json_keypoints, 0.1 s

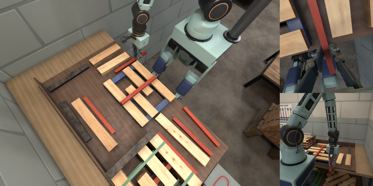R 282 -179 857, -1 0 -100, -2 -100 0, 18. Base. Camera 686 197 1535, -34 -25 -91, -73 68 8
{"arm": {"points": [282.8, -179.8, 977.5, 282.3, -160.6, 857.5, 281.4, -198.2, 857.4]}, "base": [0.0, 0.0, 0.000]}

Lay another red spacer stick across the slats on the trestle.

{"arm": {"points": [282.9, -179.8, 985.5, 282.2, -165.0, 865.5, 281.5, -193.8, 865.4]}, "base": [-0.2, 0.0, 0.000]}
